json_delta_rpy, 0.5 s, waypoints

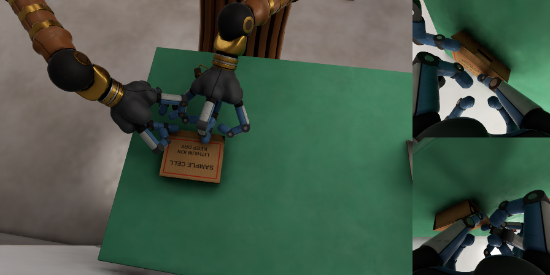R 557 -142 56, -1 61 -80, -34 74 57, 14, tips 0 1 178, 34 0 133, -1 35 132, -34 0 132. L 578 -50 68, 75 -14 -65, -64 11 -76, 14, tips 0 0 178, 35 1 132, 0 -34 132, -34 0 132. Base. Camera 833 14 708, -37 -9 -93, -16 99 -3

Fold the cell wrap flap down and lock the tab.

{"right": {"position": {"x": 0.6, "y": -0.7, "z": -3.4}, "rotation": {"roll": -0.3, "pitch": -0.2, "yaw": 0.0}, "grip": 0.15, "thumb": {"thumb_x": 0.0, "thumb_y": -15.9, "thumb_z": 7.1}, "index": {"index_x": 0.1, "index_y": 0.0, "index_z": -0.1}, "middle": {"middle_x": 1.5, "middle_y": 0.2, "middle_z": 0.2}, "ring": {"ring_x": 0.2, "ring_y": 0.4, "ring_z": 0.7}}, "left": {"position": {"x": 2.6, "y": 0.0, "z": -8.2}, "rotation": {"roll": -0.1, "pitch": 0.1, "yaw": 0.2}, "thumb": {"thumb_x": 0.0, "thumb_y": -0.7, "thumb_z": -0.4}, "index": {"index_x": -0.2, "index_y": -0.9, "index_z": -0.1}, "middle": {"middle_x": 0.0, "middle_y": -0.1, "middle_z": -0.1}, "ring": {"ring_x": -0.1, "ring_y": 0.0, "ring_z": -0.1}}}
